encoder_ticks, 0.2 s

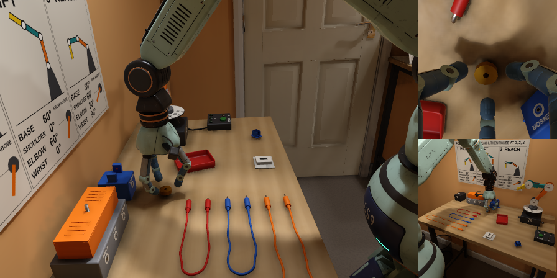R joints 12 37 96 3 39 -13, 500 -111 31, 0 0 -100, 100 -1 0, 46, tips 0 -32 147, 27 15 146, -26 15 146. Torso joints 265. Base. Camera 371 509 433, 3 -90 -43, -100 0 -6
2184,2468,3136,2077,2495,1901,46,0,-32,147,27,15,146,-26,15,146,265,0,0,2048

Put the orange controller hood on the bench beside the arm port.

2184,2462,3138,2077,2499,1900,59,0,-38,147,32,19,147,-33,19,147,265,0,0,2048
